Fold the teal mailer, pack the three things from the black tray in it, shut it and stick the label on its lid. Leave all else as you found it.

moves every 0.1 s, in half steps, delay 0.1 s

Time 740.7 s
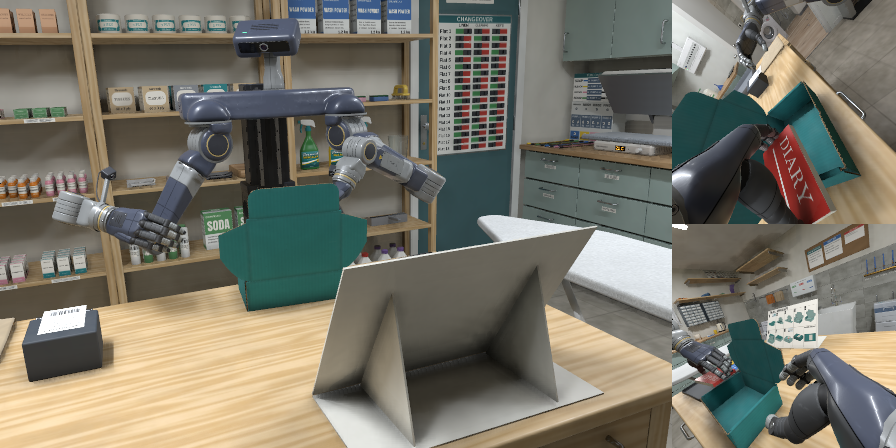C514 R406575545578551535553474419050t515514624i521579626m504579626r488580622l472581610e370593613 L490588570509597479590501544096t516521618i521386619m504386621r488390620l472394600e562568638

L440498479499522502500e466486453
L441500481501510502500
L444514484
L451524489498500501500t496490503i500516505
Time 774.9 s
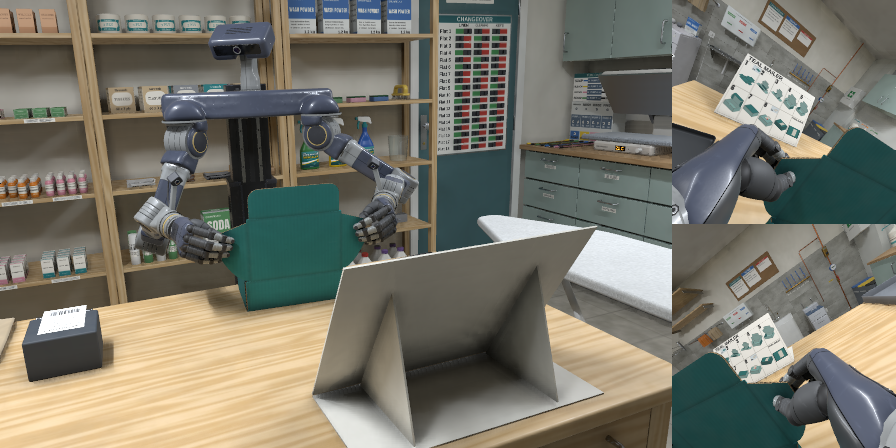C514 R439576530595529490493489401000t515539624i520553625m504553624r488551622l472551609e367599628 L509576551426530439439511579000t516461624i521447626m504448625r488450622l472451610e548578679

R504502528491528496500 L483496519491470498500m500503499l501501499e373614514
R509500531491532496500 L479496522489466497500e356600511
R513500532491534496500 L475498521487464497500
R517500533491532496500i500488495m500497498l501499500 L472498520489466497500
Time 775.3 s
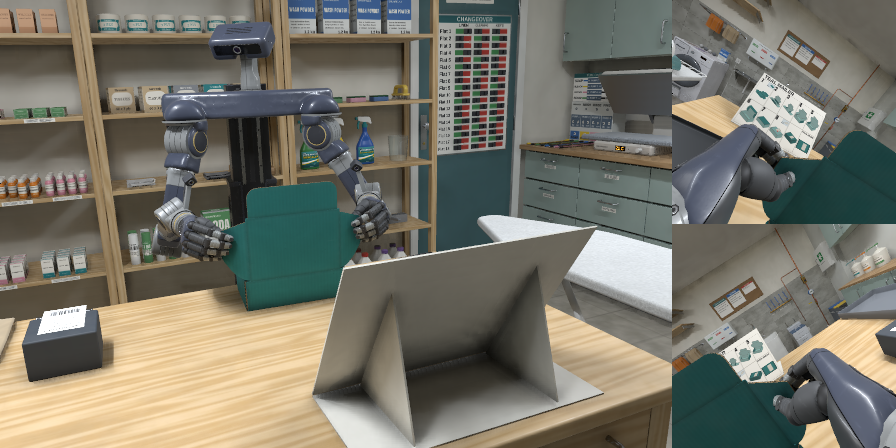C514 R439576534591526467471482406000t515540624i520554626m504553624r488551622l472551609e374605640 L507576555442526423424518563000t515461624i521447626m504448625r488450622l472451609e523600682

R521500530491530496500 L469502517491470498500
R522502527491526496500 L469502515491474498500e415518509
R521504525491524496500t500513495i499486495 L470502510491476498500t501485494i499513495r500501499e440510506
R520504521491522498500i499487495 L471502508491478496500e466504503
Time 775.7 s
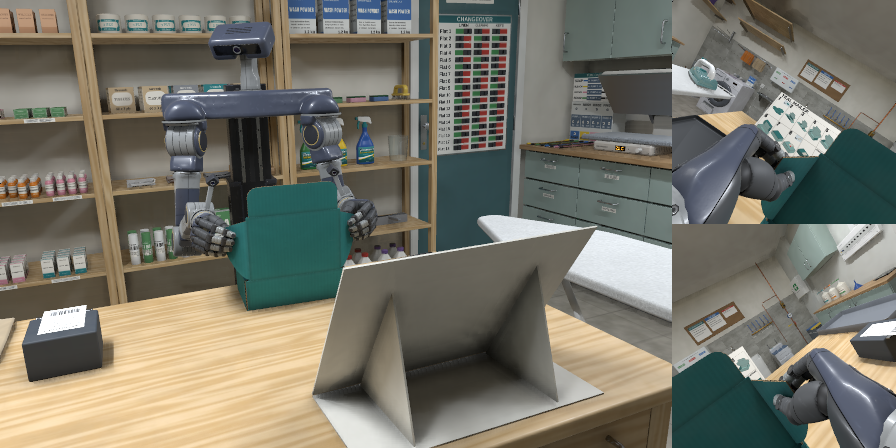C514 R441576538581521445449477417000t516541624i521555626m504552624r488549621l473550609e384609651 L504576558463521409412523541000t515460624i521445626m504448625r488452621l473452609e499608685

R522502521493522498500e519502517 L471500506491476496500
R524504520493524498500 L469500502491476498500
R526504520491526496500 L467500501489474497500t500487495m501502500
R525504516489528497500 L468502498489472497500
